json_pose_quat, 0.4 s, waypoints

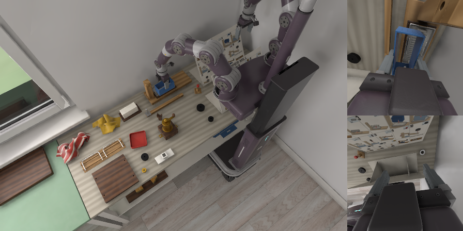R 352 -218 350, 0 0 -100, 0 -100 0, 94. L 474 344 134, 0 1 -100, 100 0 0, 57. Base. Camera -407 756 1345, 45 -23 -86, -56 -83 -7
{"right": {"position": [0.352, -0.218, 0.350], "rotation": [0.000, 1.000, 0.000, 0.000], "gripper": 0.094}, "left": {"position": [0.474, 0.344, 0.134], "rotation": [0.002, -0.707, -0.707, -0.005], "gripper": 0.057}, "base": [0.000, 0.000, 0.000]}

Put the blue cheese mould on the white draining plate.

{"right": {"position": [0.352, -0.219, 0.350]}, "left": {"position": [0.518, 0.342, 0.128], "rotation": [0.001, -0.707, -0.707, 0.000], "gripper": 0.045}, "base": [0.000, -0.001, 0.000]}
